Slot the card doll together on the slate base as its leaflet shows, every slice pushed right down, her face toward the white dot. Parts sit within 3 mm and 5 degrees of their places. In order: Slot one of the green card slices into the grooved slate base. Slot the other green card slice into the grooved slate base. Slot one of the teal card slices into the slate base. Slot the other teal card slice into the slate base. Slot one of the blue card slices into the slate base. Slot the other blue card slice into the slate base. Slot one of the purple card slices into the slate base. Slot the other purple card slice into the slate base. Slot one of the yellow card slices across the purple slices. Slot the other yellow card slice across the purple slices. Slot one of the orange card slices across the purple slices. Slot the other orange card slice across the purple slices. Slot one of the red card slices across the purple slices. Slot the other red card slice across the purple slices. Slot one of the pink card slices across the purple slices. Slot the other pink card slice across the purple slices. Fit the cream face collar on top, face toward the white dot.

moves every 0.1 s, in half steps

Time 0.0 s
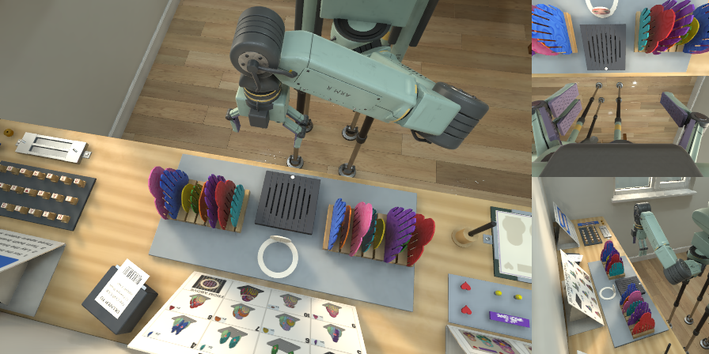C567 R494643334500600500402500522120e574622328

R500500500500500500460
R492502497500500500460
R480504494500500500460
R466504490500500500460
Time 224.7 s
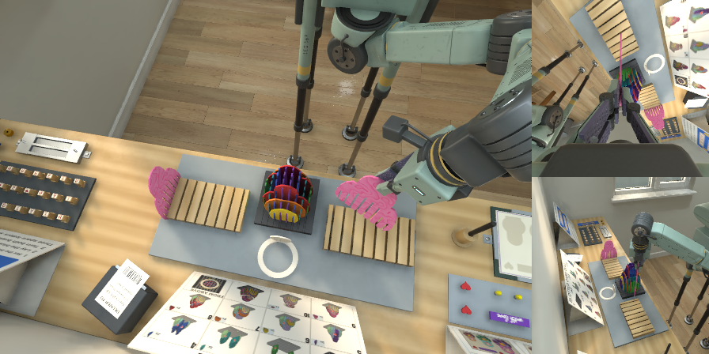C567 R544621297481597516437501422003e602604352

R489472510500466500500e502492511
R486472510500466500500e500484514
R481470512500466500500e496486510
R473468516500468500500e494494501
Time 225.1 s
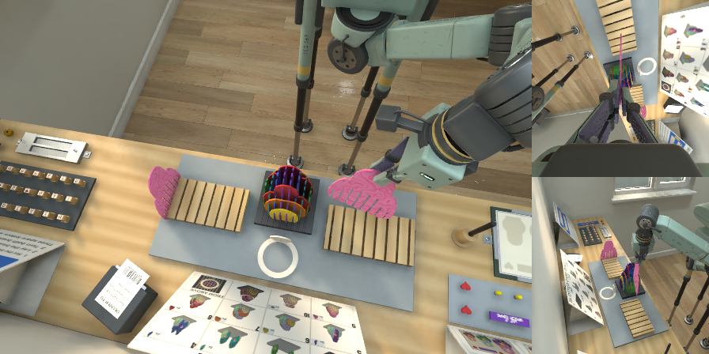C567 R542616299478597511455500411003e602602354

R457464523500474500500e486496491
R444464528500478500500e480498483
R431466534500480500500e472498477
R429474533500482500500e470498476
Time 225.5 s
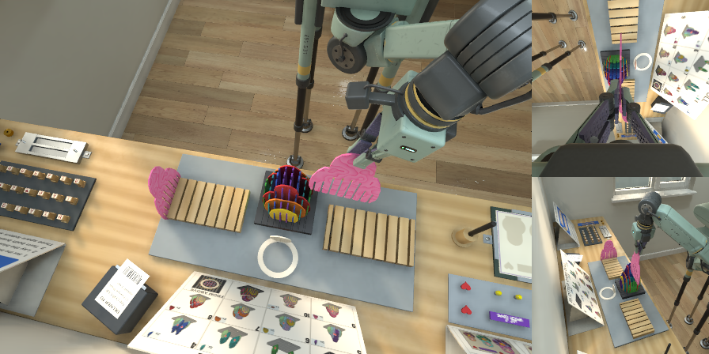C567 R531608304477597506474500403003e598601351

R425484533500488500500e467500474
R427494532e468500475
R426504531e467502474
R426506531e466502476
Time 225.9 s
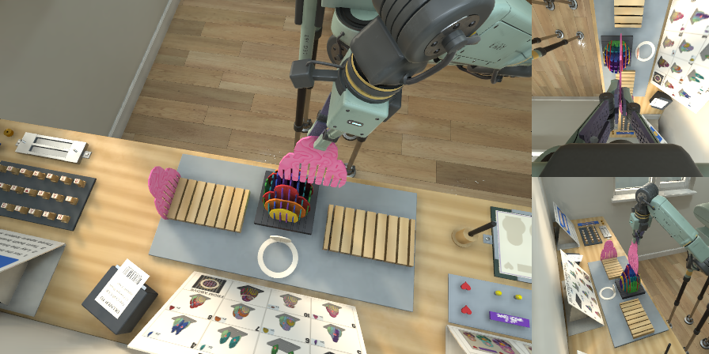C567 R515607311477597505480500402003e591601346

R440506523e472502480
R458504518e478502486
R479502508
hold
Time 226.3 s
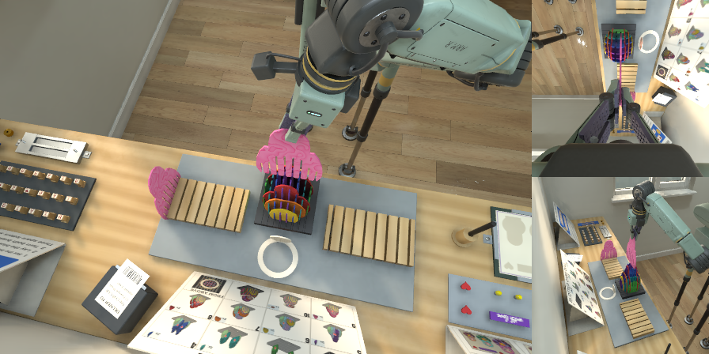C567 R506608315477597505480500402003e586601343

hold
hold
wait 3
R499502502
R501506503502500501500
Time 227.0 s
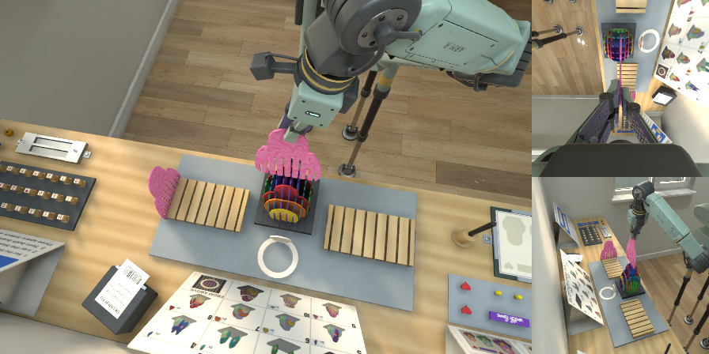C567 R505608315476597505480500402003e586601343

R502510501
R502512501
R500512500
R500512500500502500500
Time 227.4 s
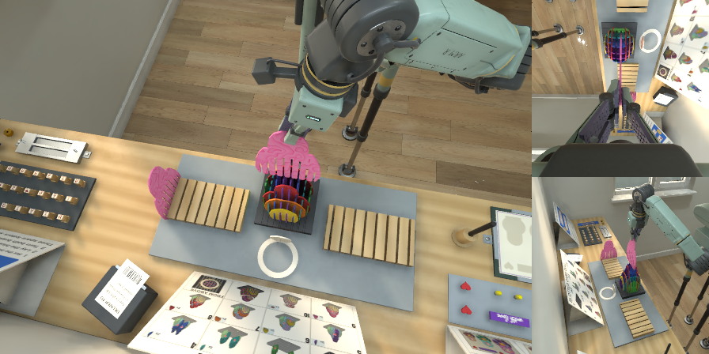C567 R506610315476597505479500402003e588602343

R500512500
R500512500
R500512500
R500512500
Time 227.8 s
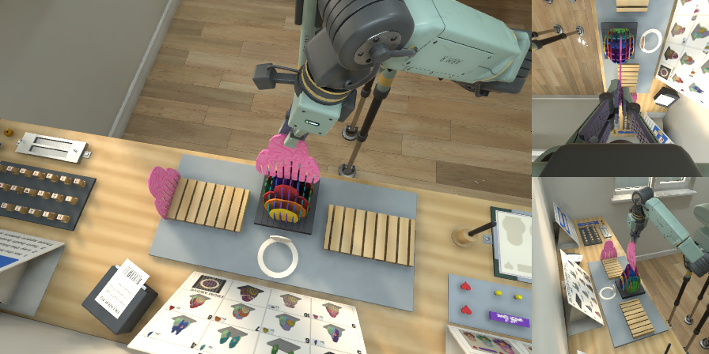C567 R506612315476597506479500402003e589604342

R500512500
R500512500
R502512501
R502512501
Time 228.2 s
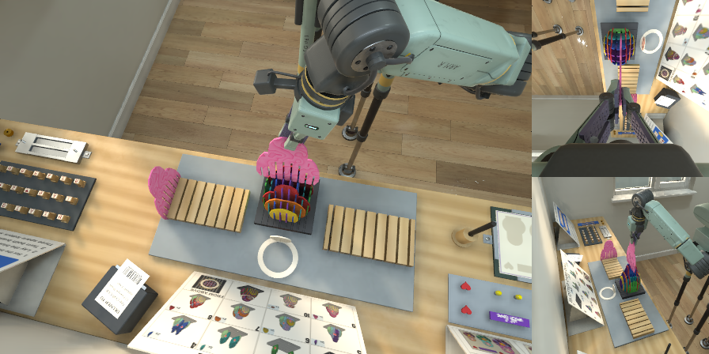C567 R506615315476597506479500402003e590605342

R501512498
R500512500
R500512500
R500512500
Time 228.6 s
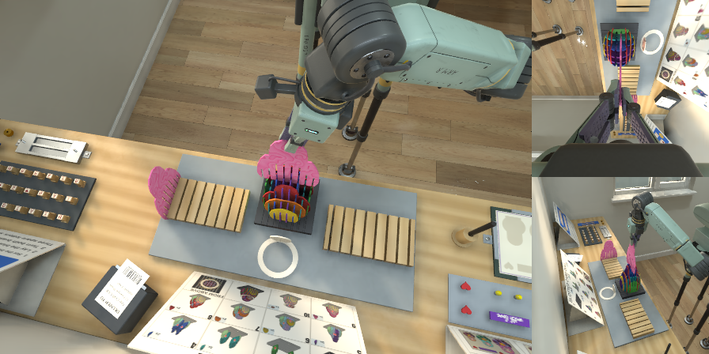C567 R506618315476597506479500402003e591606341

R500512500
R500512500
R500512500
R500512500
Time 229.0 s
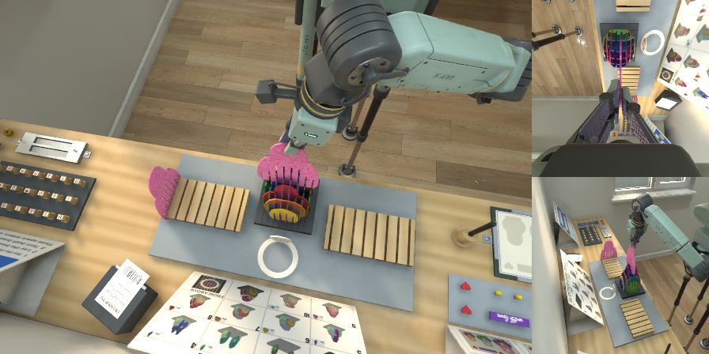C567 R506620315476597506479500402003e592608341

R500512500
R500512500
R500510500
R500510500
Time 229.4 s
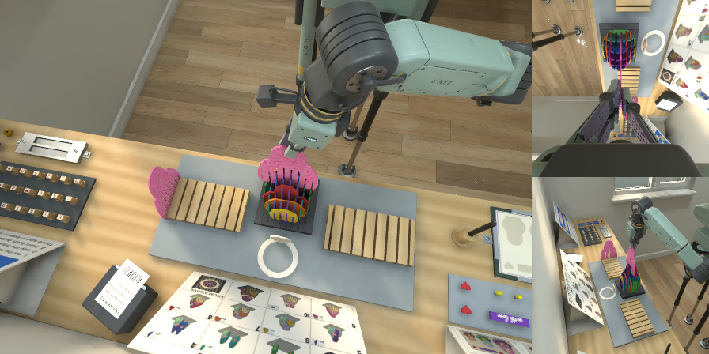C567 R506623315476597506479500402003e593609341

R500512500
R500512500
R500512500
R500512500
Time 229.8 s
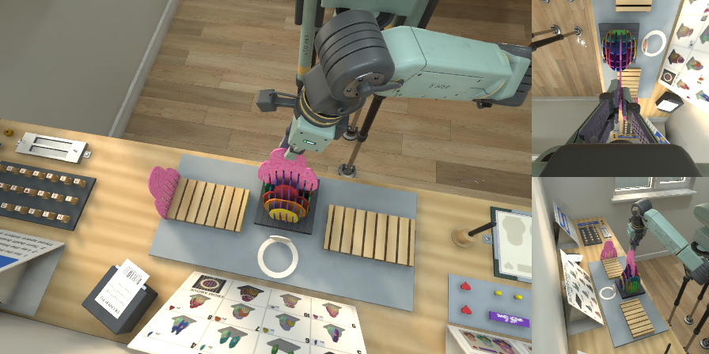C567 R506625315476597506479500402003e594610340

R500512500
R500512500
R500512500
R500512500
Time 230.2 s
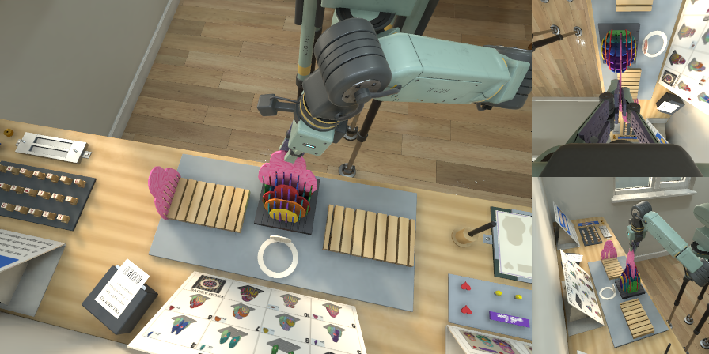C567 R506627315476597506479500402003e595611340

R500512500
R500512500
R500512500
R500512500
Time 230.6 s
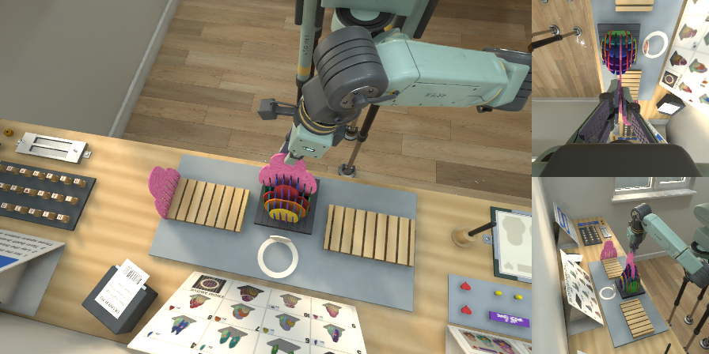C567 R506630315476597506479500402003e595612340

R500510500
R500510500
R500512500
R500512500
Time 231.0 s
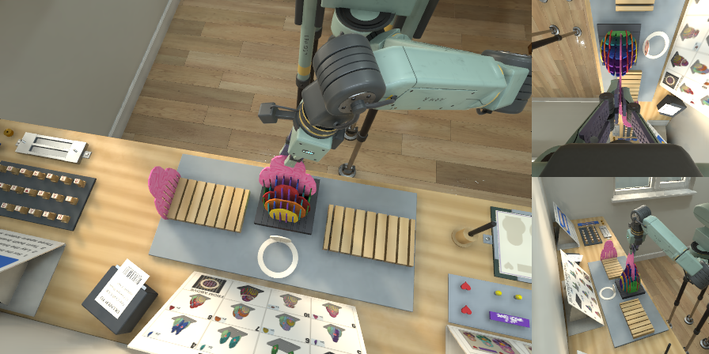C567 R506633315476597506479500402003e596614340

R500512500
R500512500
R500512500
R500512500
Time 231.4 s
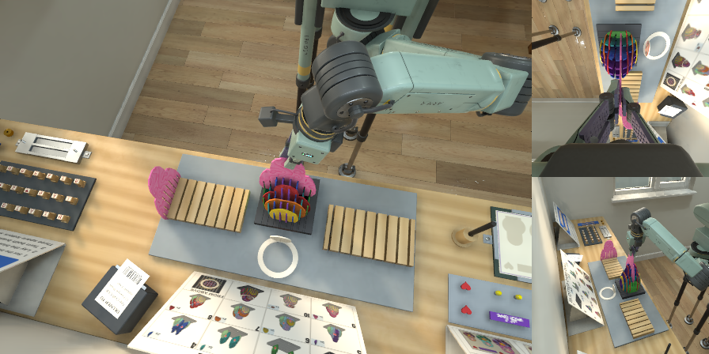C567 R506635315476597506479500402003e597615339

R500512500
R500512500
R500512500
R500512500
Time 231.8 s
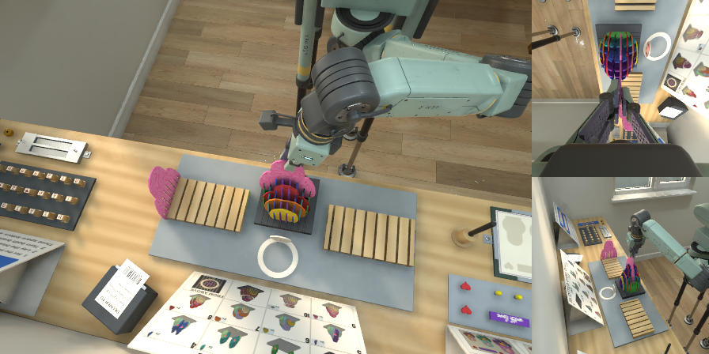C567 R506638315476597506479500402003e598616339

R500512500
R500512500
R499512502
R499512502
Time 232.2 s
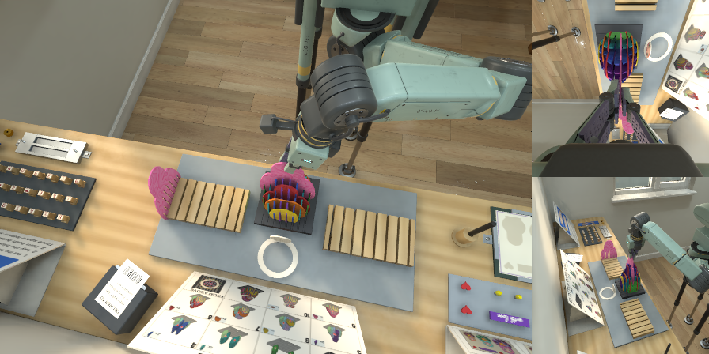C567 R506640315476597506479500402003e598617339

R500512500
R500512500502500501500
R500512500
R500512500
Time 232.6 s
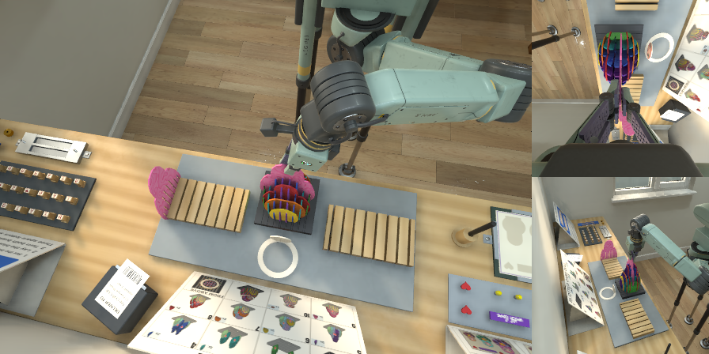C567 R506643315476597506479501402003e599619339

R500512500
R500514500
R500514500
R500512500
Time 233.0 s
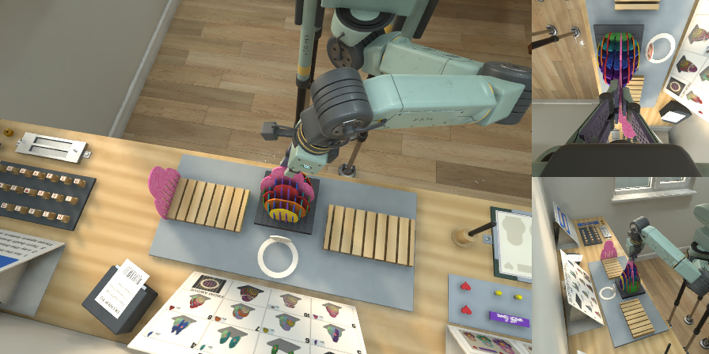C567 R506645315476597506479501402003e600620338

R499510502
R501512503
R502512501
R500512500e507500504
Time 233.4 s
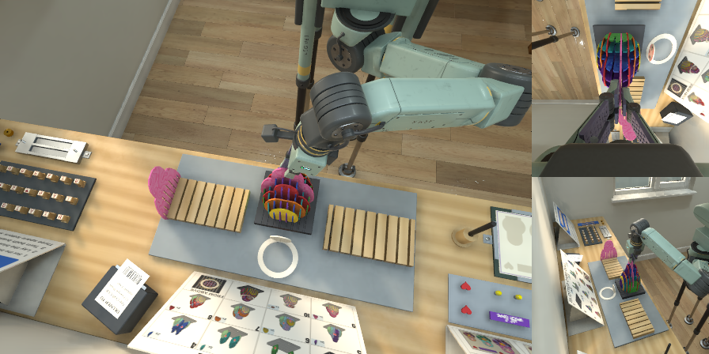C567 R506648315476597506479501402003e600621338

R500512500e505498503
R500512500e503502502
R500514500e504508500
R500512500e503508499
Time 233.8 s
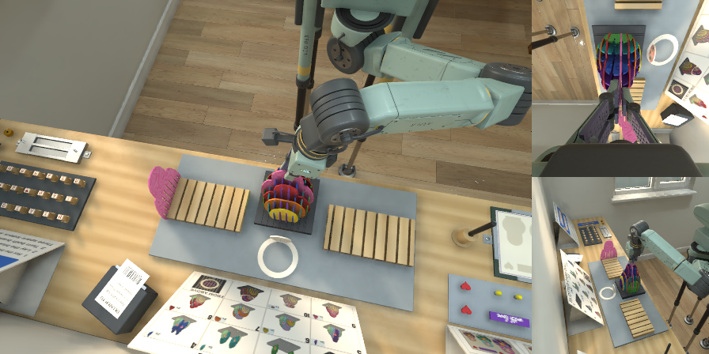C567 R506651315476597506479501402003e601621339

R499510502
R499512502
R500512500
R500508500
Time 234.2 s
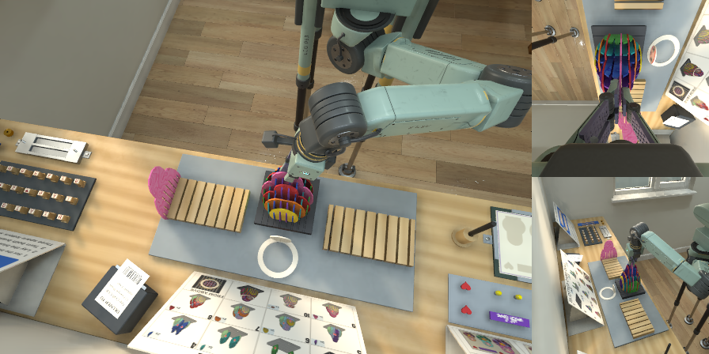C567 R506653315476597506479501402003e601623339

hold
hold
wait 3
R500500500500500500514
R500500500500500500508
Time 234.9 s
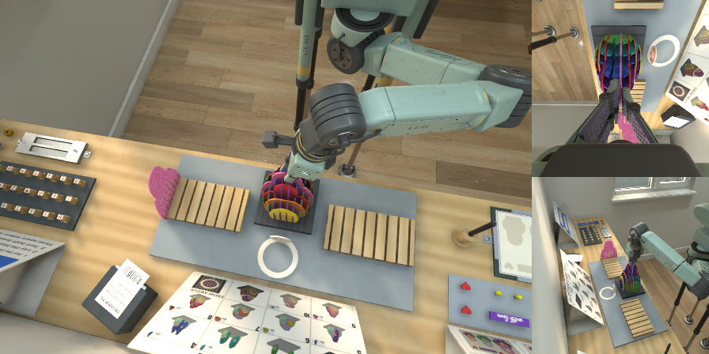C567 R506653315476597506479501402003e602623339

hold
R500502500
hold
R500502500
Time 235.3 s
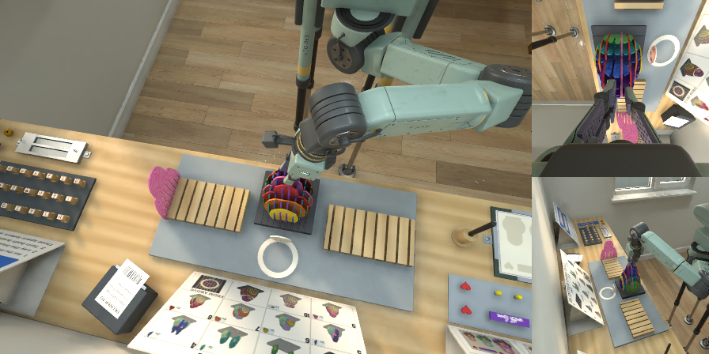C567 R506653315476597506479501402014e602623339

R498492499
R496472500
R486462500500506500500
R470472502499518502500
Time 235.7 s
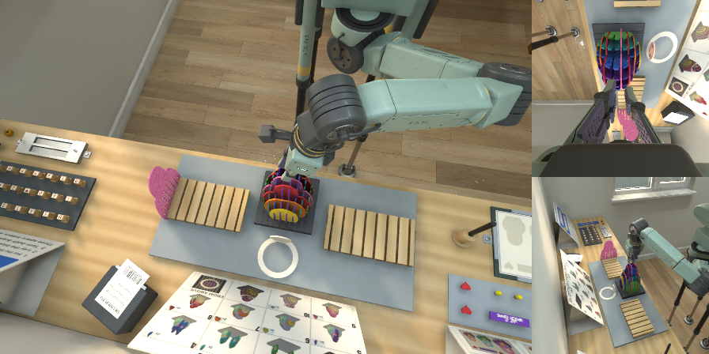C567 R504647315476597507476501403014e599620338

R456488503500530500500
R446494503500534500500
R443496504500536500500
R441496503499536502500
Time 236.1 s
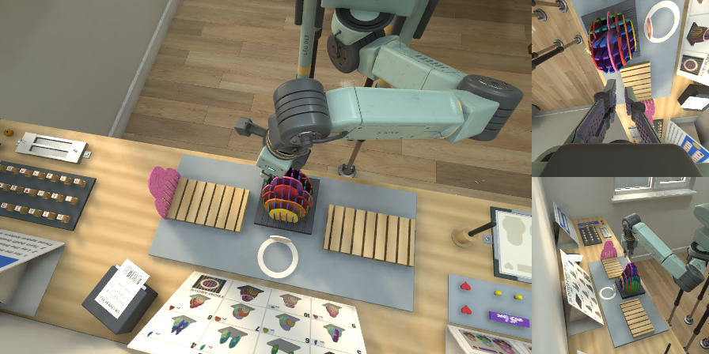C567 R494646316478597512456501410014e589621331

R440496502499536502500
R438496504500536500500
R442496506500536500500
R440494505499538502500
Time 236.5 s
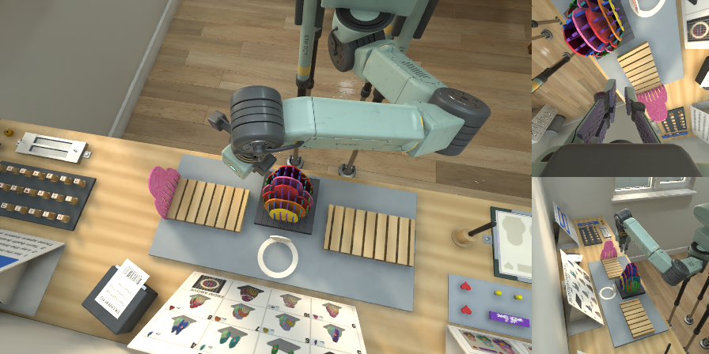C567 R480645317482597518431501427014e574621325

R440496505499538502500
R439500506499536502500
R436502507499536502500
R433504505498536499500
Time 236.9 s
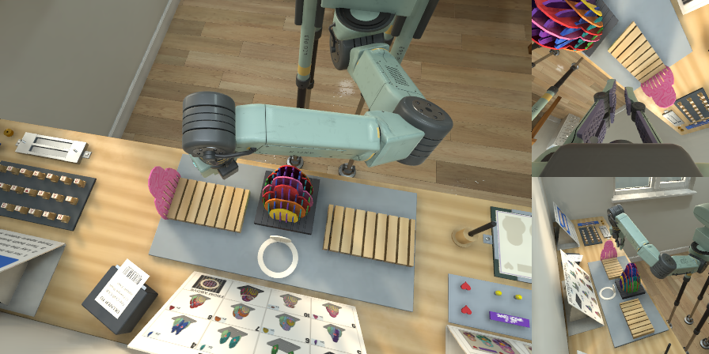C567 R468645318487597522415500448014e559622322

R429506504498536499500
R426508505499536502500
R427508503499536502500
R427508503499536502500
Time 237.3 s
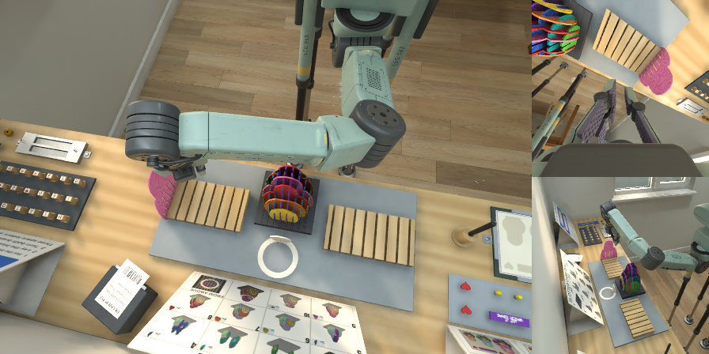C567 R452646318493597524404500472014e540623321

R424508504499536502500
R427508503500536500500
R426508505497536501500
R427510503497536501500
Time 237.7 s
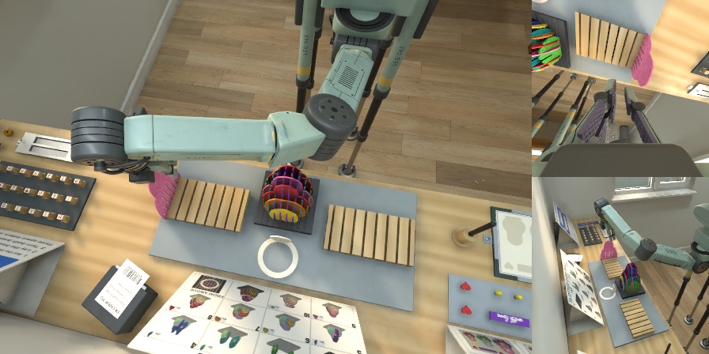C567 R437648319499597525400500497014e520624326

R430514503499536502500
R435524501499530502500
R447532502497524501500e438504534
R464536501497516501500e464508520
